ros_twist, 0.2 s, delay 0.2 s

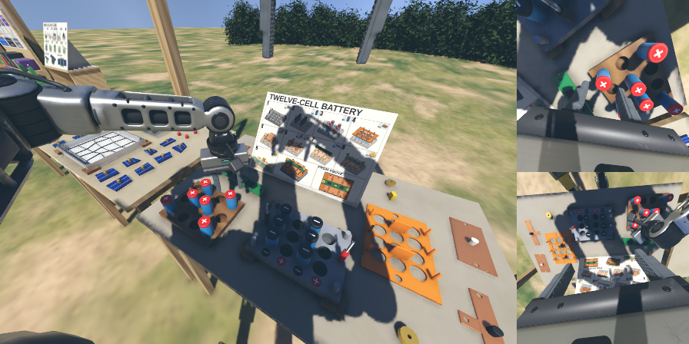R 403 5 435, 0 0 -100, 16 99 0, 110. L 446 170 108, 0 0 -100, -44 90 0, 50. Base. Head 12 41. Camera 123 17 460, 74 16 -65, 21 -98 0

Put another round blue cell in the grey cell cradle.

right_twist: {linear: {x: -0.007, y: -0.148, z: -0.089}, angular: {x: -0.01, y: -0.01, z: -0.49}}
right_gripper: {position: 0.110}
left_twist: {linear: {x: 0.002, y: 0.002, z: -0.095}, angular: {x: 0.00, y: 0.00, z: 0.00}}
left_gripper: {position: 0.050}
cmd_vel: {linear: {x: 0.000, y: 0.000}, angular: {z: 0.00}}
head: {pan: 0.00, tilt: 0.00}
